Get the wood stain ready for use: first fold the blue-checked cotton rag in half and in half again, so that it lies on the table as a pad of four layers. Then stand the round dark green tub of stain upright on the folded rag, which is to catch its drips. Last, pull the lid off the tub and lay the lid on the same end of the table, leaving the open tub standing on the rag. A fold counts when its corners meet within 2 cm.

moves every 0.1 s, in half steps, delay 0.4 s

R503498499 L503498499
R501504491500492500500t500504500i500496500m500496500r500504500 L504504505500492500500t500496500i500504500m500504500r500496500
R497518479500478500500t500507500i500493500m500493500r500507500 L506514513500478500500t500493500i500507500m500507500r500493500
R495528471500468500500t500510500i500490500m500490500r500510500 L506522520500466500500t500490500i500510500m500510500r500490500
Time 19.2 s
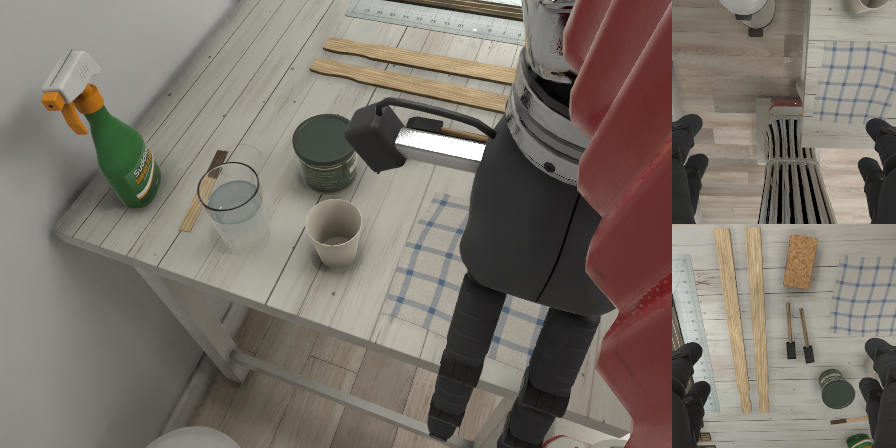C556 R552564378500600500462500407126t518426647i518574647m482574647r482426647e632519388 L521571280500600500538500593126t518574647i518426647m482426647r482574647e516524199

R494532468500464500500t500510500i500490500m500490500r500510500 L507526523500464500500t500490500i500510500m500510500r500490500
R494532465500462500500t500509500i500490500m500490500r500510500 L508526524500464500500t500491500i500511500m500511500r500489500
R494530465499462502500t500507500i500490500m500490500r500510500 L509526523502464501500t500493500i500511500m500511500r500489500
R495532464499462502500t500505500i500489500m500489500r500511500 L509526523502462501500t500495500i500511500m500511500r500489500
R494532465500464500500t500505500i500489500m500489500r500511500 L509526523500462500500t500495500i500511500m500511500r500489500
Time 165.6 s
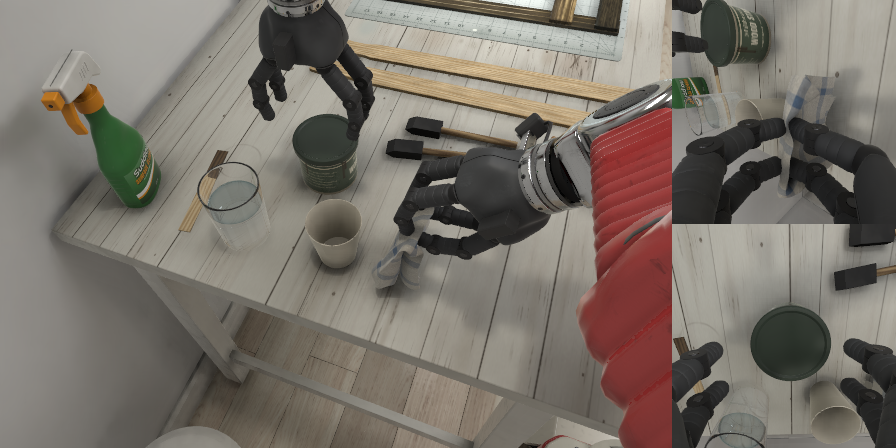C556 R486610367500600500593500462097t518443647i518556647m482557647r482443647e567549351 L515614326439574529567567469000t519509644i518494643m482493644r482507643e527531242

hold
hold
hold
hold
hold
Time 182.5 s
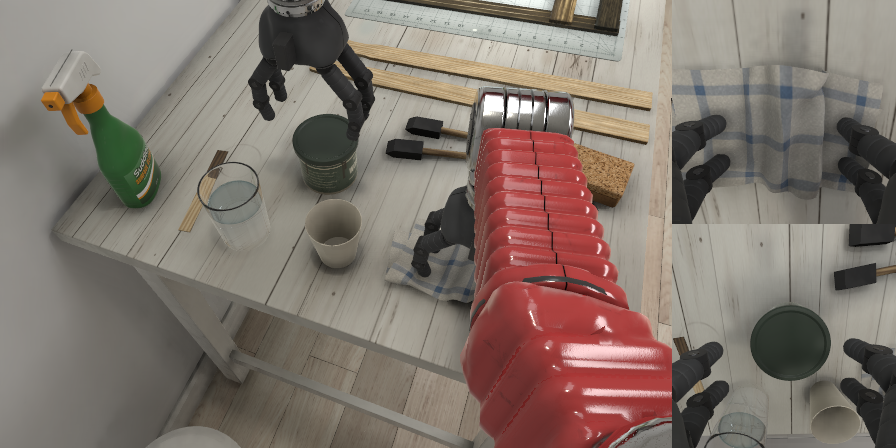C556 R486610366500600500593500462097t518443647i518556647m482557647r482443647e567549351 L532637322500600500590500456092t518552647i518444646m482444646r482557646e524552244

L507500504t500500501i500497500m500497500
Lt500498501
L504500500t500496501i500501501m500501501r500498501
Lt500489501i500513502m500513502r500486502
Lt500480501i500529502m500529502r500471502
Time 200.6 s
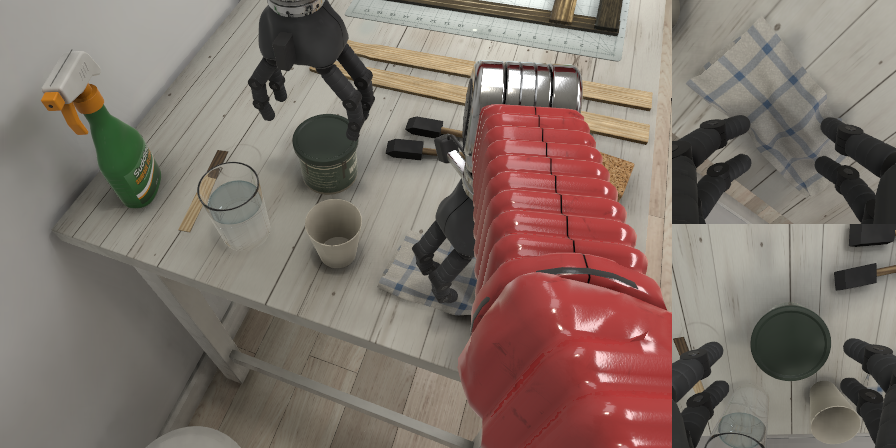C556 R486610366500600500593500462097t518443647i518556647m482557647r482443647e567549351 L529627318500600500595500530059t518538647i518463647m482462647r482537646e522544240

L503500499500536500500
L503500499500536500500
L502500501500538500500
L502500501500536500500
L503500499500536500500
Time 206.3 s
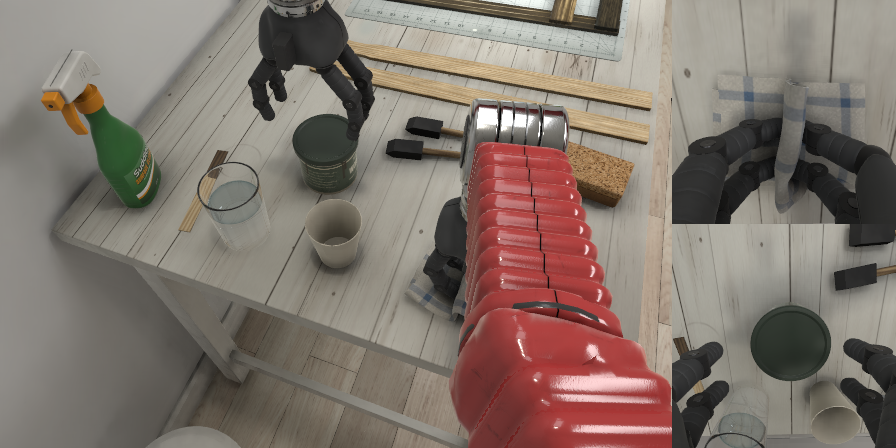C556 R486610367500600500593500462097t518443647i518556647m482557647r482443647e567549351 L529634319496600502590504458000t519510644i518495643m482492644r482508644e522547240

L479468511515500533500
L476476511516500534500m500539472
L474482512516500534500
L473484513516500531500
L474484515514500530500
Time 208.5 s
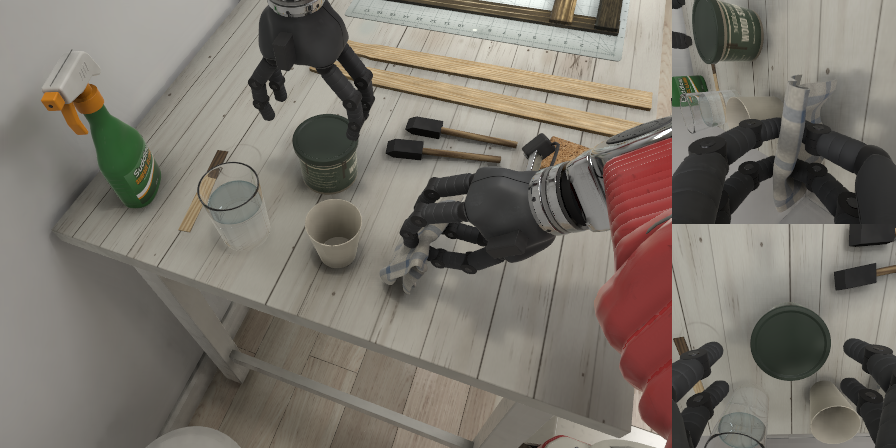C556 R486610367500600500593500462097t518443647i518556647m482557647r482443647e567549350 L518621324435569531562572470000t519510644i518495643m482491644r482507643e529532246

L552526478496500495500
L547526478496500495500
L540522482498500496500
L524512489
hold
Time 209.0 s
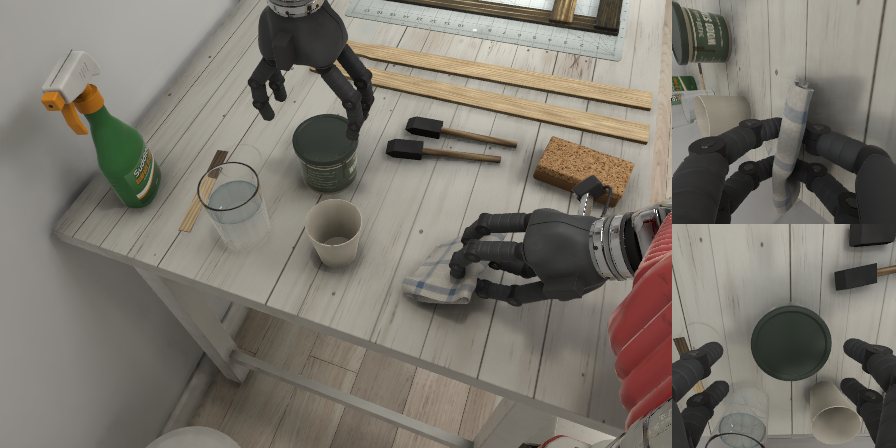C556 R486610367500600500593500462097t518443647i518556647m482557647r482443647e567549351 L532629318434568531562573471000t519510644i518495643m482491645r482507643e530540249

hold
hold
hold
hold
hold
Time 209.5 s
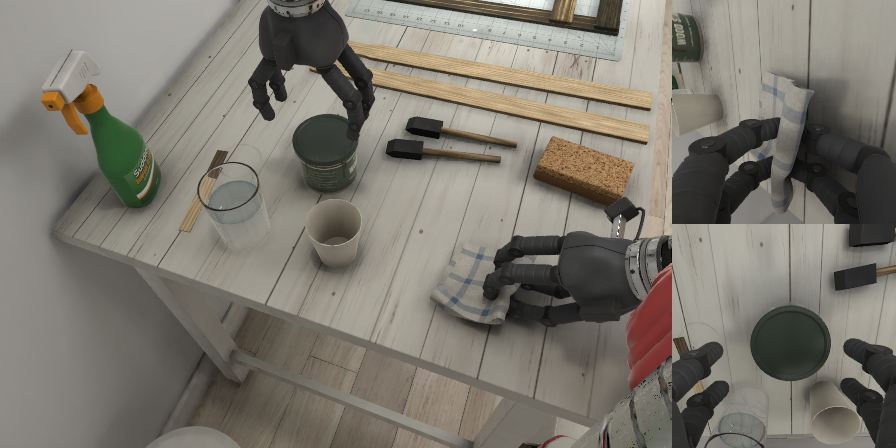C556 R486610366500600500593500462097t518443647i518556647m482557647r482443647e567549351 L539633315436570530564571470000t519510644i518495643m482491645r482507643e530542251

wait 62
R506514499 L500496500t500475485i500535474m500538473r500464475
R510532499 L499494502t500487493i500521487m500524485r500478487
R512542500 L499494502t500506501i500494500m500498499r500504500
R510542499 L497492501t500517503i500478503m500482502r500520503
R506542499 L497492501t500519503i500475503m500479502r500523503
R504542500 L497492501
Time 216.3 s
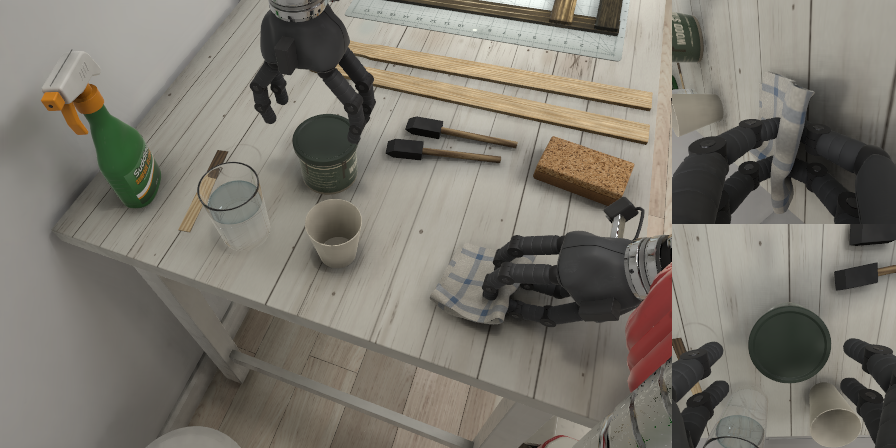C556 R487614366500600500593500462097t518443647i518556647m482557647r482443647e568550353 L538633315436570530563571470000t519510644i518495643m482491645r482507643e530542251

R503538499 L497494501t500505501i500492501m500492501r500508501
R501532498 L497494501t499500500m500498500r500501500
R501516498 L497492501t500499500i500501500m500502500
Rt500502500i500499500m500499500r500501500 L497492501501500498500t500494498i500508498m500508498r500492498
R502496501t500506500i500496500m500496500r500504500 L500492500499500497500t500491498i500513497m500514497r500487497
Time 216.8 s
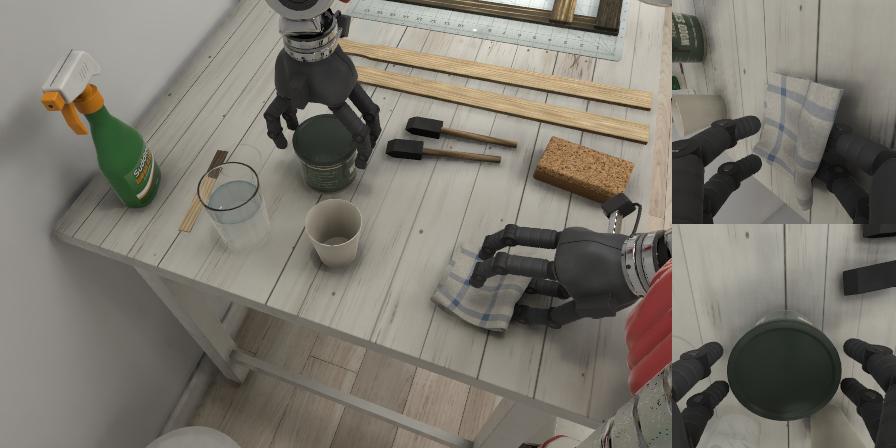C556 R488626367500600500593500462097t518443647i518556647m482557647r482443647e569556355 L537632316436570530564571470042t519529647i518471646m482471646r482529646e530541251

L507492497498500496500t500492498m500511497
Ri500496500m500496500r500504500 L520492491497500493500i500505499m500505499r500495499
Ri500496500m500496500r500504500 L531492484495500490500t500499501i500501501m500501501r500499501
Ri500496500m500496500r500504500 L533488481495500485500t500505501i500494502m500494502r500506502
Rt500501500i500496500m500496500r500504500 L529482480497500479500t500515502i500483503m500483503r500517503
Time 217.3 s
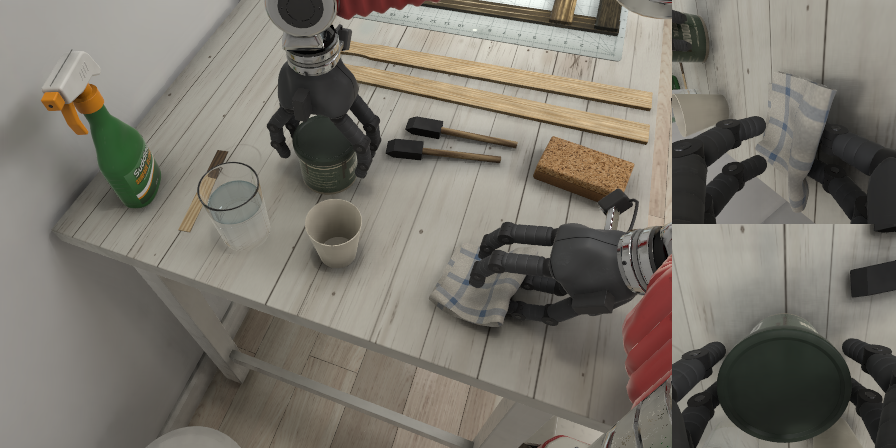C556 R488628366500600500593500462090t518448647i518554647m482554647r482446647e568557354 L537631316437572530565570469023t518521645i518482644m482482644r482519644e529540249

Rt500502500i500496500m500496500r500504500 L516472479501502472500t500521501i500476502m500476502r500523502
Rt500503500i500496500m500496500r500504500 L504462479507504467500t500518501i500480501m500479501r500520501
Rt500503500i500496500m500496500r500504500 L493460477511504464500t500510500
Rt500503500i500496500m500496500r500504500 L489464476515504465500t500498500i500500499m500500499r500500499
Rt500503500i500496500m500495500r500505500 L486472477519504467500t500499500i500500499m500500499r500500499
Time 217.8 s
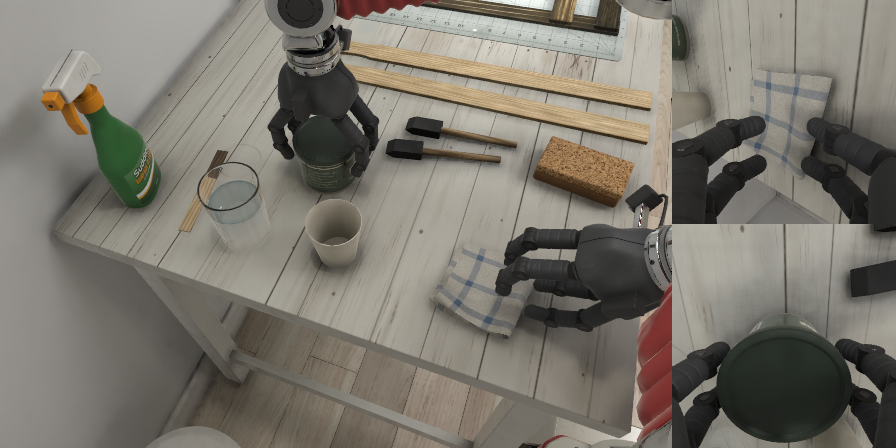C556 R488628367500600500593500462082t518450647i518548647m482549647r482451647e568557354 L544628311450582528575557467048t518533647i518469647m482469647r482531647e526537243

Rt500503500i500495500r500505500 L485480474522506469500t500503500i500496500m500497500r500503500
Rt500503500i500500499m500495500r500505500 L483490470525506471500t500508500i500492500m500492500r500509500
Rt500502500i500495500m500495500r500505500 L480496471528504475500t500511500i500489500m500489500r500511500
Rt500514499i500478497m500478497r500522497 L479500470531504477500t500511500i500489500m500489500r500511500
Rt500527495i500459489m500460489r500539489 L480502471531504477500
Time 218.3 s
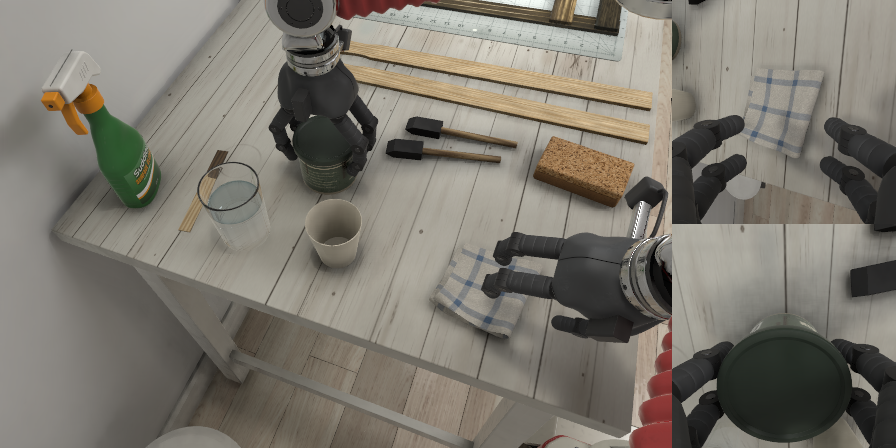C556 R488628366500600500593500462074t518454647i518544647m482544647r482457647e568557355 L542620306478588543588536471066t518541647i518459646m482459646r482541646e514538215

Rt500536490i500448480m500448480r500552480 L481504469531504477500
Ri500448480 L480504471530504479500r500502500e509546404
Rt500532492i500447480m500448480 L480504471532504480500e513534411
L480506471533504478500e517528421
Rt499531492i500448480m500448479 L480506471531504477500e517520435
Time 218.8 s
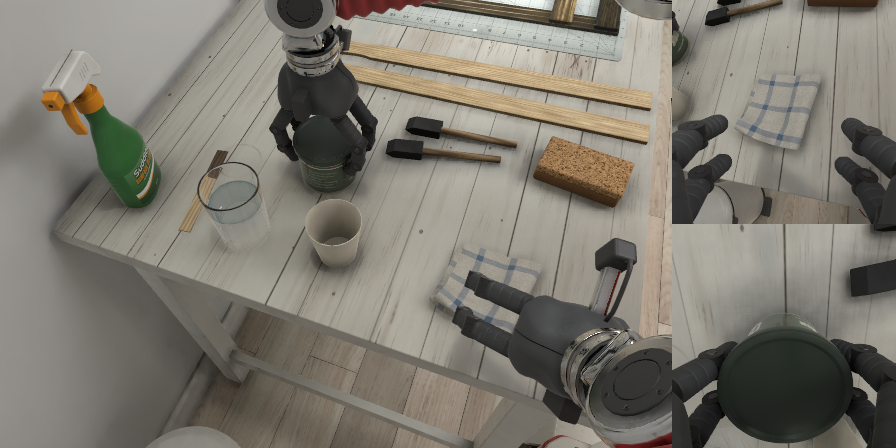C556 R488628366500600500593500462067t519459646i518542646m482541647r482460646e568557354 L537620298499575566594523476093t518555647i518446647m482446647r482554647e511552186

L479504473531504477500
L479504473531504477500
L481504474532504480500
L481504474532504480500
L484502476527504479500e500508500
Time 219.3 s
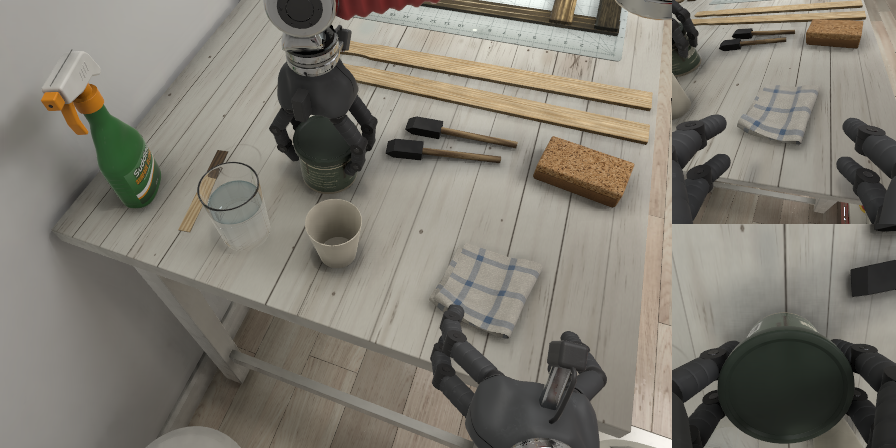C556 R488628366500600500593500462066t519460646i518542646m482541647r482460646e568557354 L532621291514551585597511477094t518555647i518445647m482446647r482555647e515557167

L491500485517504487500
hold
L503496499500500500500
hold
hold
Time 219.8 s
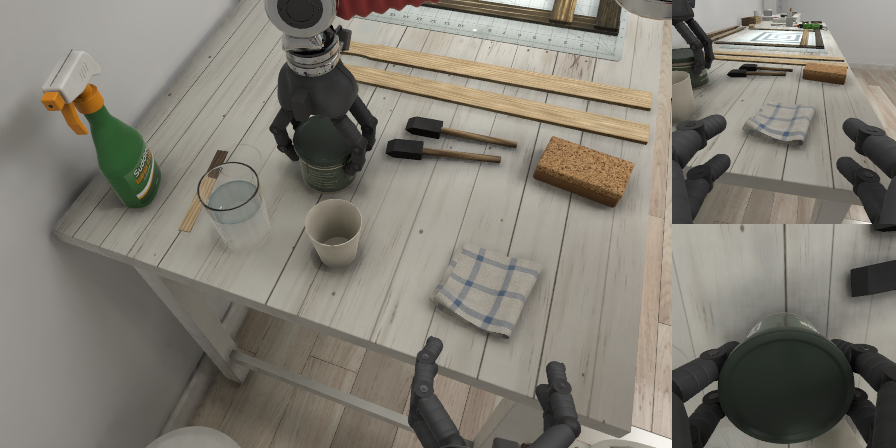C556 R488628366500600500593500462066t519460646i518542646m482541647r482460646e568557354 L527622285524526594597500475094t518555647i518445647m482446647r482555647e515555167

R501474498
R504448498
R510422492499496502500
R518414483500490500500
R532426468500480500500
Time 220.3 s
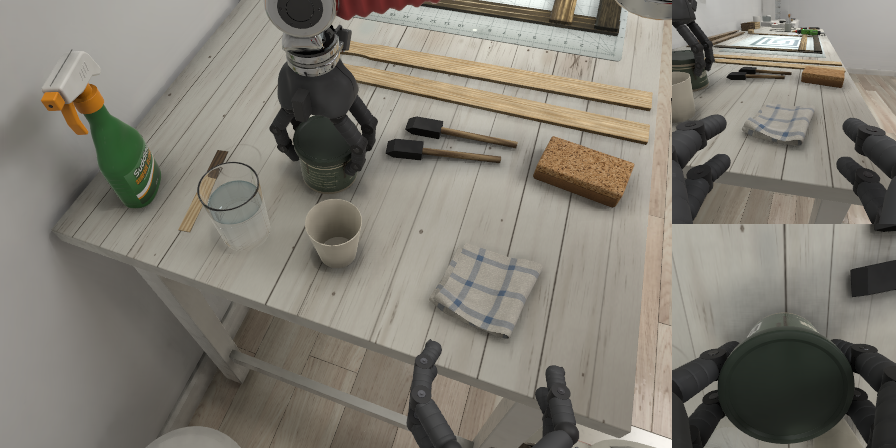C556 R488627366500600500593500462066t519460646i518542646m482541647r482460646e569557355 L527622285524526594597500475094t518555647i518445647m482446647r482555647e515555167

R544448452500472500500
R554472444500468500500
R559486440498466499500
R560494439498464499500
R560496439498462499500
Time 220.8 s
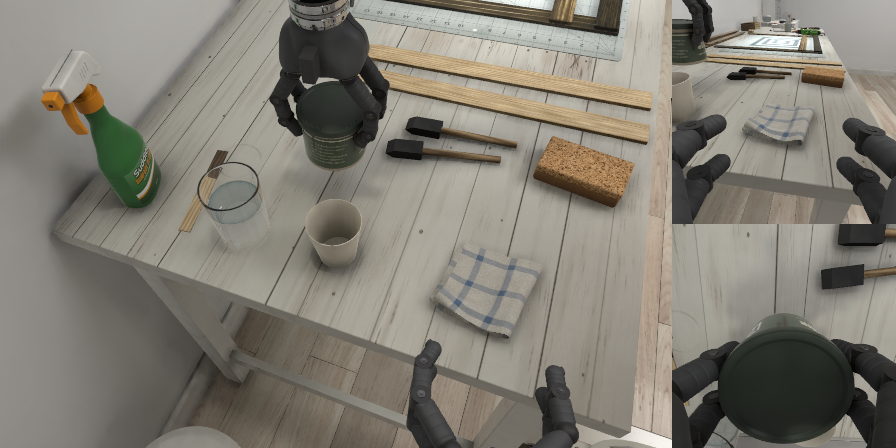C556 R494609360500600500597500475066t519460646i518542646m482541647r482460646e576544364 L527622285524526594597500475094t518555647i518445647m482446647r482555647e515555167

R559496436498462499500
R558496438500464500500
R561496437500462500500
R560496439498464499500e519488512
R561500437498464499500
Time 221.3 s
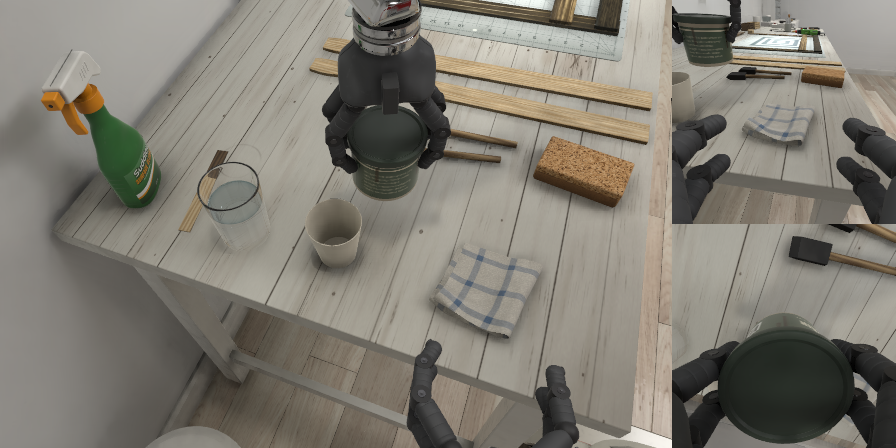C556 R510608344500600500600500508066t519460646i518542646m482541647r482460646e586540373 L528622285524526594597500475094t518555647i518445647m482446647r482555647e515555167

R563504433499464497500
R557518439501470498500
R549528448500478500500
R539536461498488499500
R529534473498494499500
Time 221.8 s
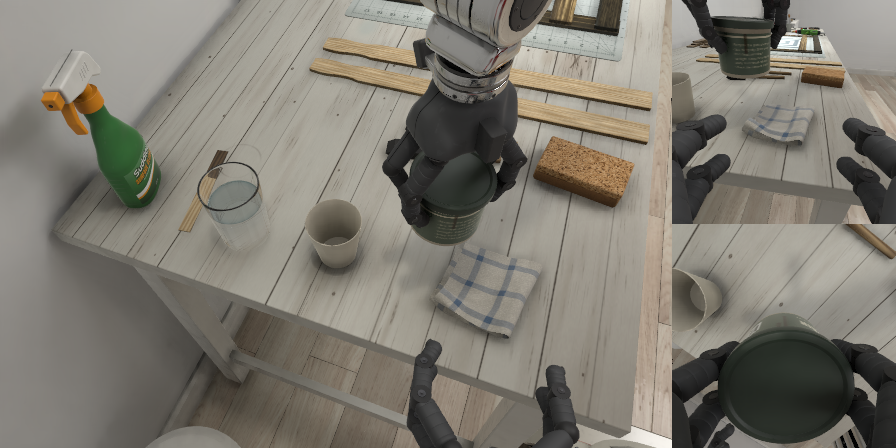C556 R526609327500600500591500541066t519460646i518542646m482541647r482460646e591537377 L528622285524526594597500475094t518555647i518445647m482446647r482555647e515554167

R515522484i501447479m501448479r501550481
R507506493
hold
hold
R500512500i501448480m501448479r501550481
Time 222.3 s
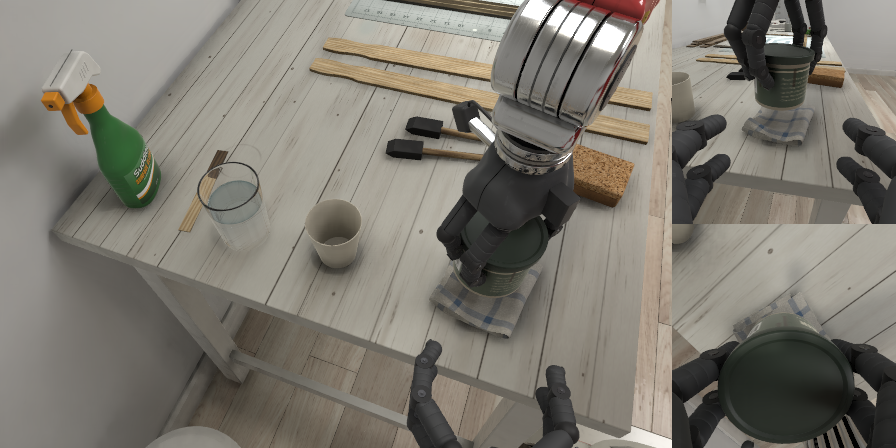C556 R535618318500600500586500551066t519460646i518542646m482541647r482460646e590541377 L528622285524526594597500475094t518555647i518445647m482446647r482555647e515554167

R500526500
R502528501i501447479m501448479r501550481e496512500
R502524501e495506497
R503520499
R501514498i501448480m501448479r501550481
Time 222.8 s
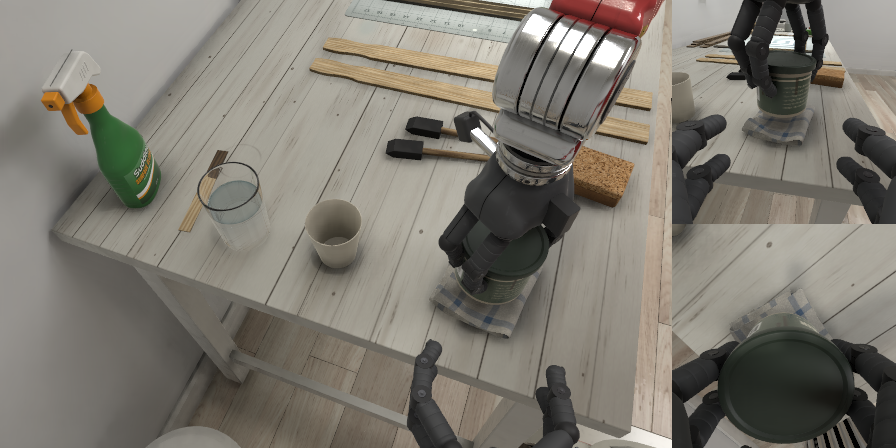C556 R535621318500600500586500551066t519460646i518542646m482541647r482460646e589543377 L528622285524526594597500475094t518555647i518445647m482446647r482555647e515554167

R503510499
R500502500t499523496i501458488m501459488r501539489
Rt500508499i500485498m500485498r500514498
Rt500499500i500500501m500500501r500500501
Ri500501500m500501500
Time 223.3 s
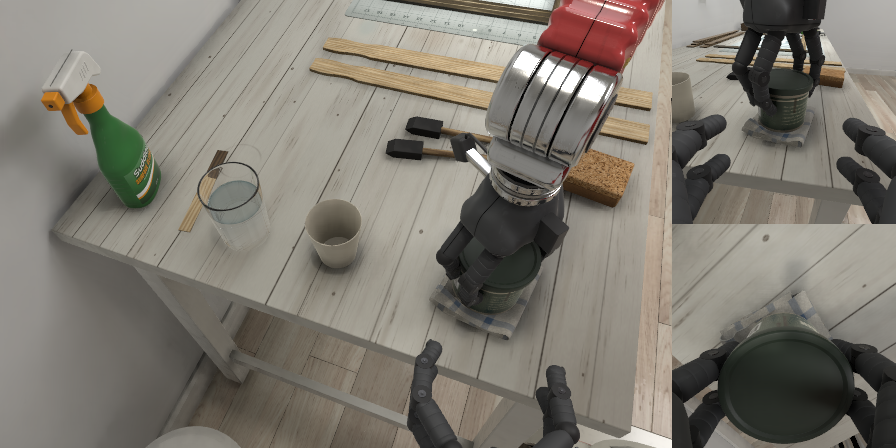C556 R535627318500600500586500551066t519460646i518542646m482541647r482460646e588545376 L528622285524526594597500475094t518555647i518445647m482446647r482555647e515555167

Rr500499500
Rt499500500i500500499m500500499
Rt500498500i500502500m500501500r500498500
Rt500493500i500506500m500505500r500493500
Rt500489500i500510500m500510500r500489500
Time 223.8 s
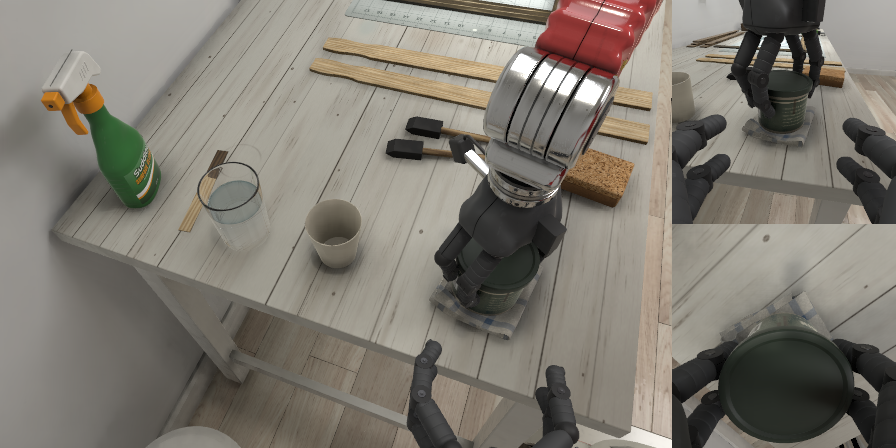C556 R535627318500600500586500551071t519458646i518545647m482544647r482458647e588545376 L528622285524526594597500475094t518555647i518445647m482446647r482555647e515555167

Rt500486500i500510500m500511500r500489500
Rt500492501i500505500m500506500
Rt500498501r500497500
hold
Rt500502500
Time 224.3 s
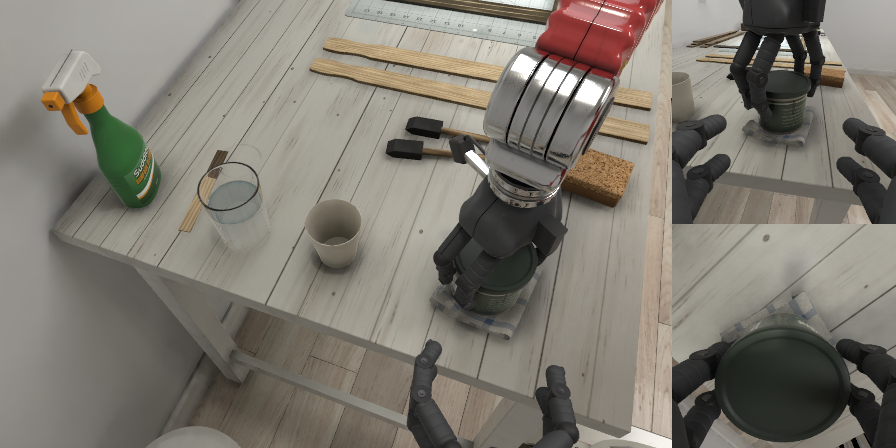C556 R535627318500600500586500551091t519446646i518554647m482553647r482448647e588545376 L528622285524526594597500475094t518555647i518445647m482446647r482555647e515554167

hold
hold
hold
R503484499 L508504521e496524510
R501472498 L513510544e493544522
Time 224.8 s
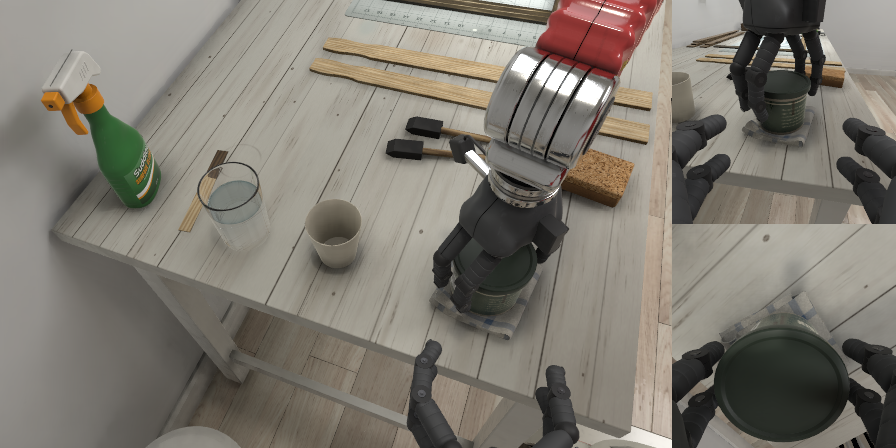C556 R535627318500600500586500551094t519445647i518555647m482555647r482445647e588545376 L528622285524526594597500475094t518555647i518445647m482446647r482555647e515554167

R500466500 L516518565
R500468500 L517520577
R500480500 L521522579
R500490500 L518518573
L516514557
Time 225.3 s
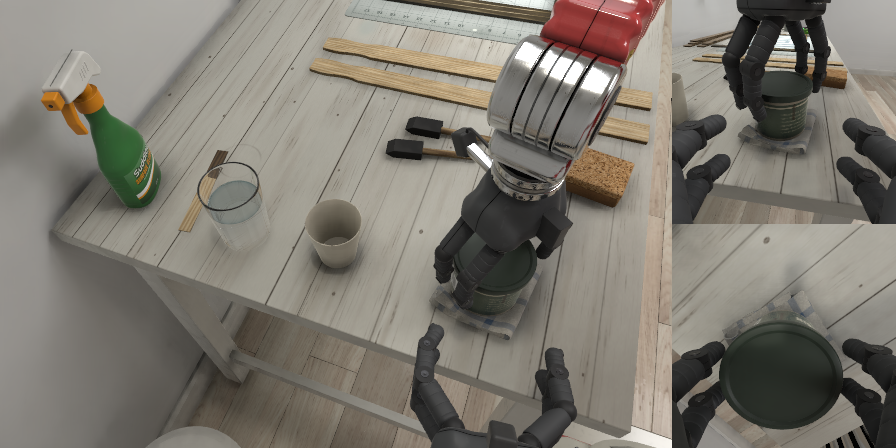C556 R535623318500600500586500551094t519445647i518555647m482555647r482445647e589543376 L529625294524526594597500475094t518555647i518445647m482446647r482555647e514562172

L515510547
L514508542
Rt499498500 L511506535
L508502521i500501500
Rt499497500
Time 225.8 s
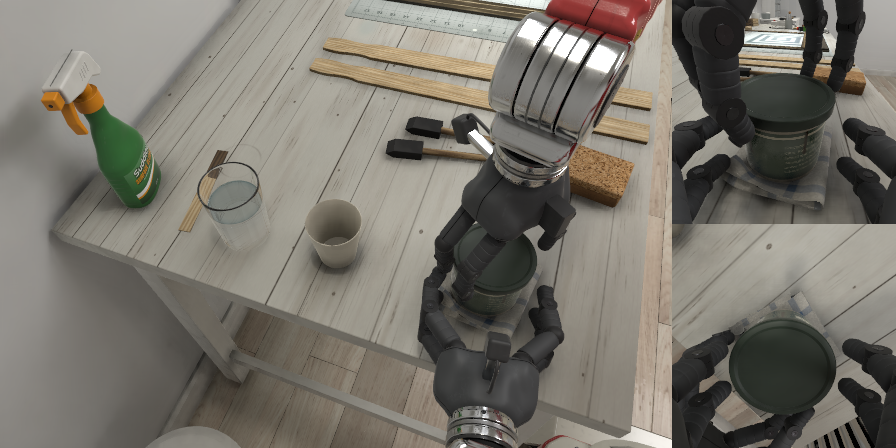C556 R535620318500600500586500551093t519446647i518555647m482555647r482445647e589542377 L534630312524526594597500475095t518555647i518444646m482446647r482555647e512574185

L502496501i500502500
Rt500496499
Rt500499500i500498500m500499500r500501500 Lt500498500m500502500r500498500
Rt500504500i500495500m500496500r500505500 Lt500495500i500501501m500505500r500495500
hold
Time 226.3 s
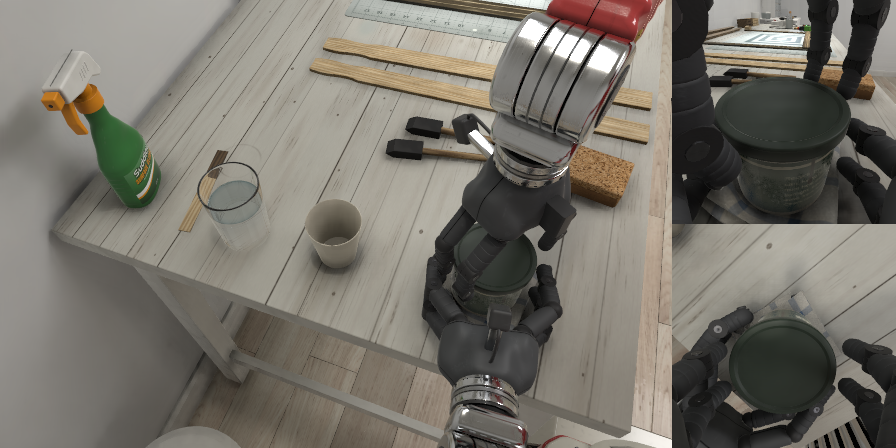C556 R535620318500600500586500551093t518446647i518555647m482555647r482445647e589542377 L535631317524526594597500476095t518555647i518444646m482446647r482555647e513577189

Ri500495500m500496500r500505500 Lm500505500r500495500
Rt500502500i500495500m500496500r500505500 Lt500498500i500499500m500505500r500495500
Ri500495500m500496500r500505500 Lm500505500r500495500
Rt500502500i500495500m500496500r500505500 Lt500498500m500505500r500495500
Rt500503500i500500501m500496500r500499500 Lt500497500m500501500r500495500
Rt500504500i500501500m500501500 Lm500499500r500499500
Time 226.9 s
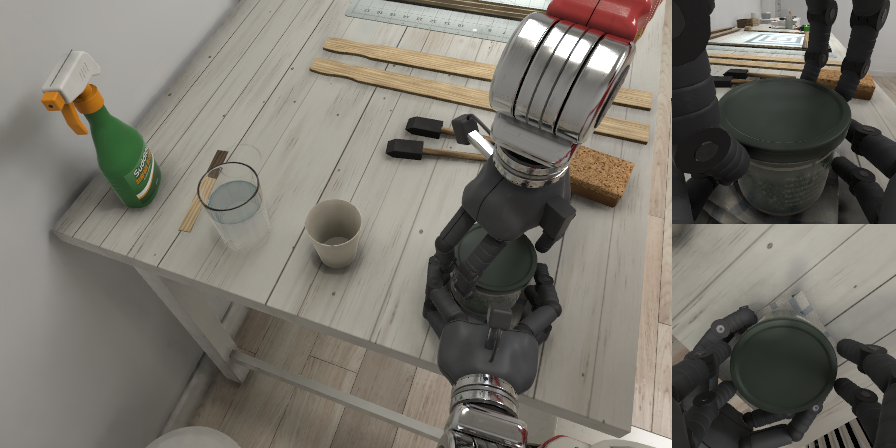C556 R535620318500600500586500551083t518450647i518549647m482550647r482451647e589542376 L535631317524526594597500475089t518550647i518445647m482452647r482549647e513577189

Rt500512499i500480498m500481498r500520498 Lt500497500r500501500
Rt500527496i500459491m500460492r500541492 Lr500501500
Rt500538491i500445482m500445482r500554482 Lt500498500
Rm500448483 Lt500496500i500510501m500510500r500490500
Ri500448483 Lt500481498i500532498m500532496r500469495
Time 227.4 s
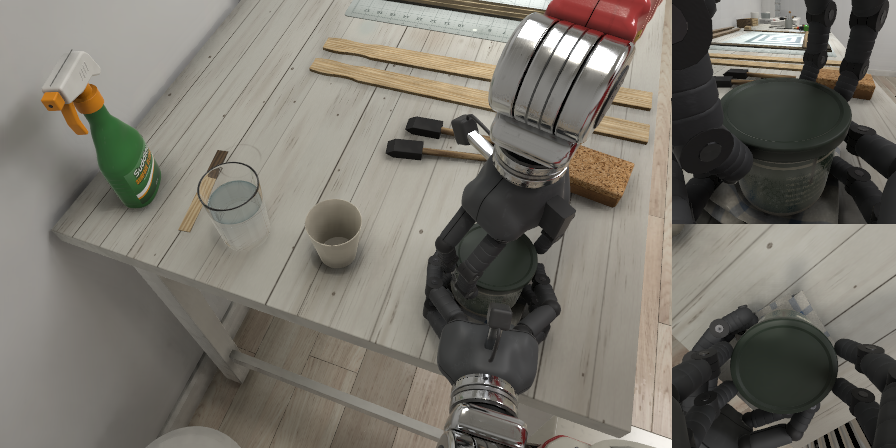C556 R535620318500600500586500551079t518453647i518548647m482548647r482453647e589542376 L535631317524526594597500475086t518547647i518444647m482452647r482546647e513577189

Lt500467493i500551490m500550486r500451485
Lt500463490i500551485m500555481r500447480
Lt500461489i500551484m500556480r500446479
R503490499 Lt500461488i500551483m500556479r500445478
R503482499 Li500552483m500557479
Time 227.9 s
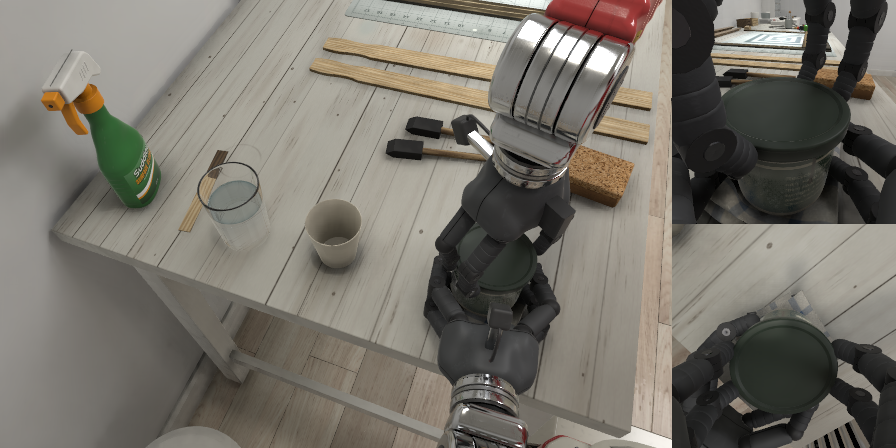C556 R535620318500600500586500551075t519454646i518545646m482545646r482454646e589542376 L535631317524526594597500475074t518544647i518454647m482454647r482543647e513577189

R503474499
R503470499
R500464500
R500462500
R503474499
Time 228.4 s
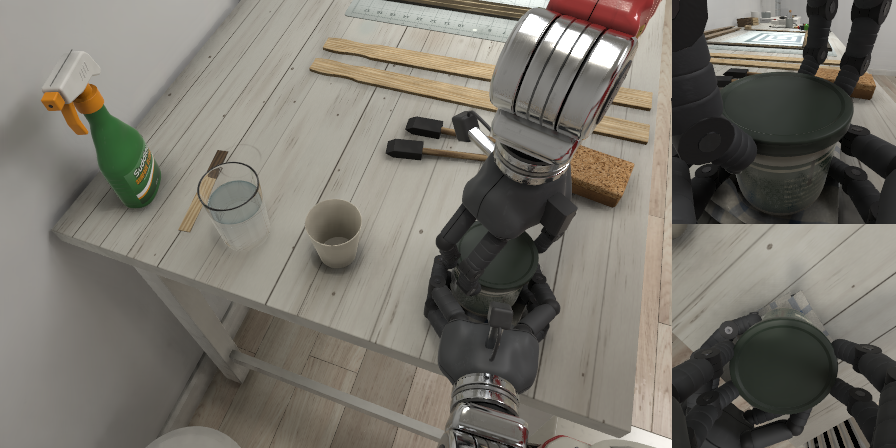C556 R535618318500600500586500551075t519454646i518545646m482545646r482454646e590540376 L535631317524526594597500476072t518542646i518454647m482454646r482542646e513577189

hold
hold
hold
R494496520 Lt500466491i500548486m500552483r500450482
R486496545 Lt500484499i500526497m500530496r500473496
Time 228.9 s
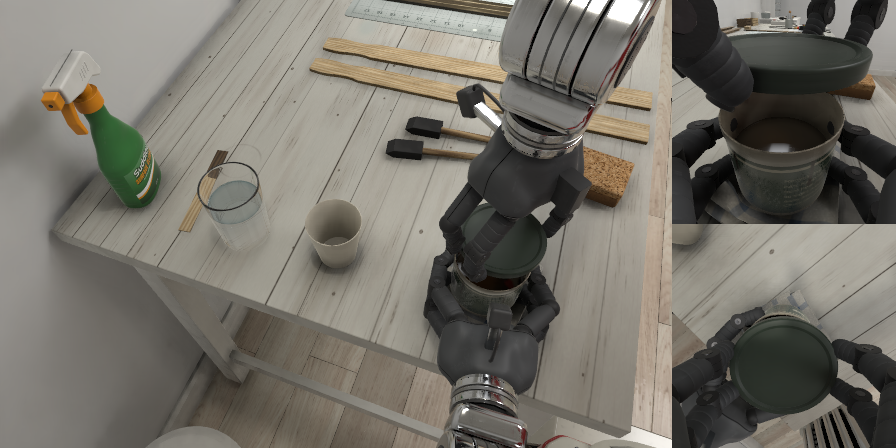C556 R535611318500600500586500551075t519454646i518545646m482545646r482454646e591538377 L535631317524526594597500475072t518542646i518454647m482454646r482542646e513577189

R480496570 Lt500506501i500499500m500500501r500504501
R473496587 Lt500514500i500489499m500489500r500515500
R471500595e523508517 Lt500515499i500488499m500487499r500516499
R471512591e516510515 Li500489499m500488499r500514499
R478538572 Lt500503500i500496500m500496500r500505500
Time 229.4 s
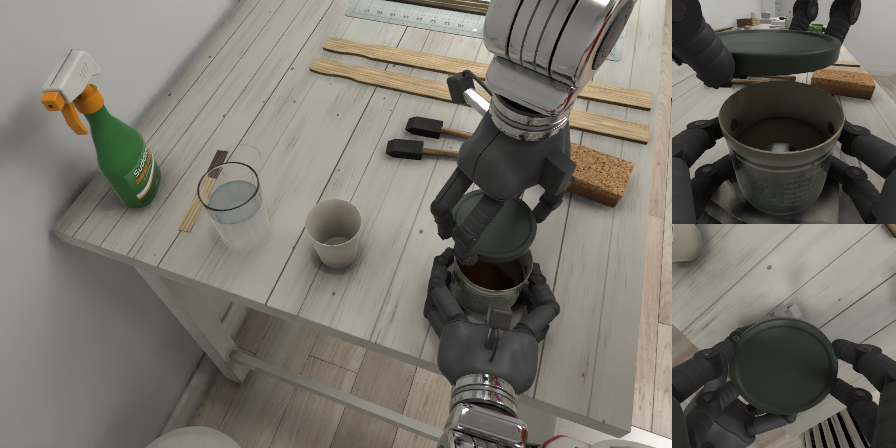C556 R532611327500600500586500551075t519454646i518545646m482545646r482454646e594539379 L535631317524526594597500475075t518544647i518454647m482454647r482543647e513577189

R487564546 Lr500499500
R494582520 Li500501500r500498500
R498580506i501448483m501449483r501553483 L500496496t500499500m500501500
R501562498i501448483m501449483r501553483 L497492479
R501544498i501448483m501449483r501553483 L491486459
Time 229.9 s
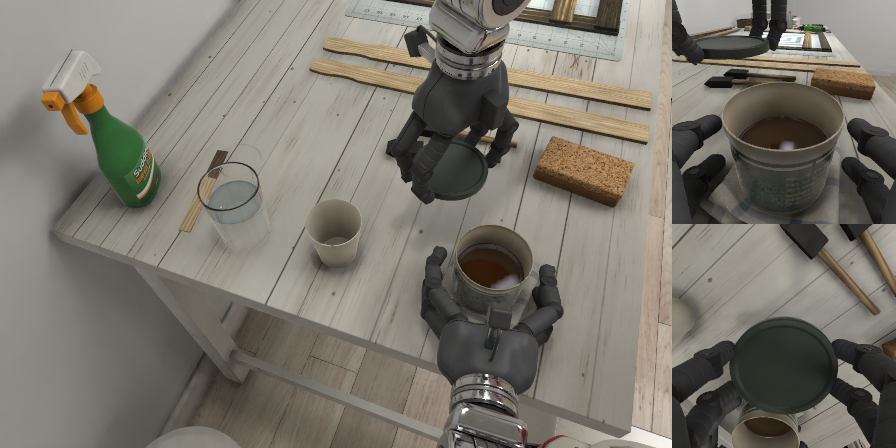C556 R525619347500600499586500551075t519454646i518545646m482545646r482454646e597544383 L535631317524526594597500475100t518558646i518442647m482442647r482559647e513577189

R502532497i501447483m501449483r501553483 L486480439
R503524499i501447483m501449483r501553483 L482478427
R503514499i501447483m501449483r501553483 L481476422
Ri502447483m502449483r502553483 L483476423
L486480437
